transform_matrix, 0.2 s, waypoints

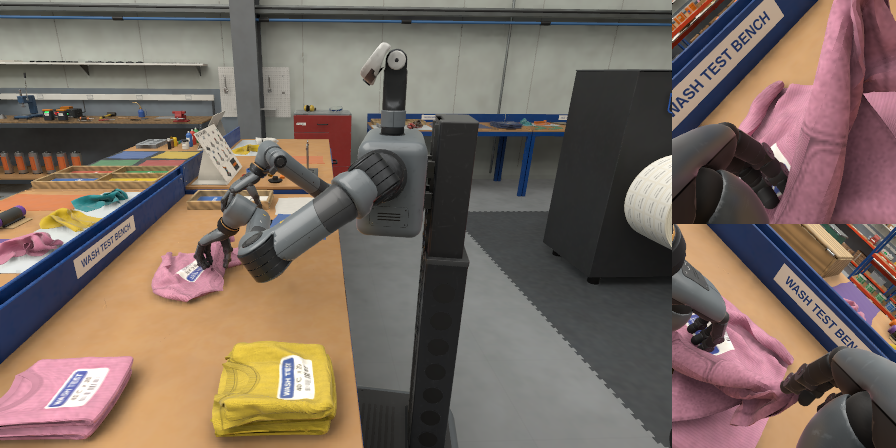R 547 -158 153, 0 0 -100, 90 43 0, 96, tips 17 -13 122, 29 105 124, 6 107 124, -18 106 121. L 575 18 37, 0 0 -100, -99 12 0, 38, tips 17 -20 123, 26 -74 125, 6 -75 124, -15 -74 121. Base. Camera 29 1125 606, 14 -93 -35, -99 -15 1
right matrix: -0.432 0.902 0.000 0.547 0.902 0.432 0.000 -0.158 0.000 0.000 -1.000 0.153; gripper: 0.096; thumb: 0.017 -0.013 0.122; index: 0.029 0.105 0.124; middle: 0.006 0.107 0.124; ring: -0.018 0.106 0.121
left matrix: -0.120 -0.993 -0.005 0.575 -0.993 0.120 -0.001 0.018 0.001 0.005 -1.000 0.037; gripper: 0.038; thumb: 0.017 -0.020 0.123; index: 0.026 -0.074 0.125; middle: 0.006 -0.075 0.124; ring: -0.015 -0.074 0.121
base: 0.000 0.000 0.000

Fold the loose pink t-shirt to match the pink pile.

right index: 0.029 0.106 0.123; middle: 0.006 0.107 0.125
left matrix: -0.122 -0.993 -0.004 0.573 -0.993 0.122 0.000 0.018 0.001 0.004 -1.000 0.037; gripper: 0.034; thumb: 0.017 -0.023 0.123; index: 0.026 -0.069 0.125; middle: 0.006 -0.071 0.124; ring: -0.015 -0.069 0.121
